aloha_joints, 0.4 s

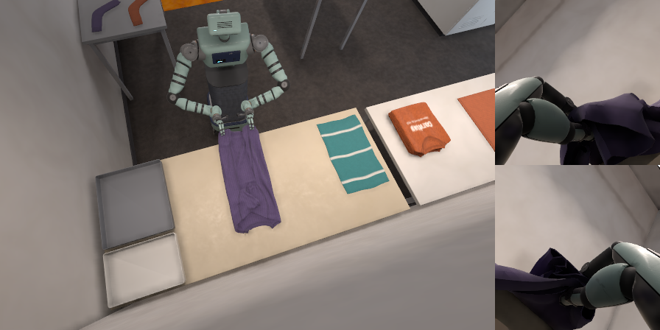R joints 61 46 -73 104 -32 -88 136, 623 -103 36, 94 9 -33, 33 3 94, 0, tips 13 32 106, 18 44 106, 4 44 108. L joints 69 42 -83 104 -16 -108 143, 614 89 36, 94 2 -33, -33 0 -94, 0, tips 14 -32 106, 18 -44 106, 3 -40 106. Torso joints 136. Base. Camera 1358 -108 1430, -33 8 -94, 18 98 3
[1.199, 0.727, -1.454, 1.816, -0.285, -1.889, 2.496, 0.00, 0.014, -0.032, 0.106, 0.018, -0.044, 0.106, 0.003, -0.040, 0.106, 1.056, 0.795, -1.280, 1.820, -0.556, -1.541, 2.377, 0.00, 0.013, 0.032, 0.106, 0.018, 0.044, 0.106, 0.004, 0.044, 0.108, 0.136, 0.000, 0.000, 0.000]

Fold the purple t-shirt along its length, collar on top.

[1.245, 0.788, -1.417, 1.951, -0.131, -1.876, 2.406, 0.00, 0.018, -0.073, 0.082, 0.015, -0.017, 0.091, 0.005, -0.027, 0.098, 1.096, 0.860, -1.244, 1.957, -0.372, -1.526, 2.255, 0.00, 0.018, 0.073, 0.083, 0.015, 0.019, 0.092, 0.004, 0.027, 0.097, 0.136, 0.000, 0.000, 0.000]
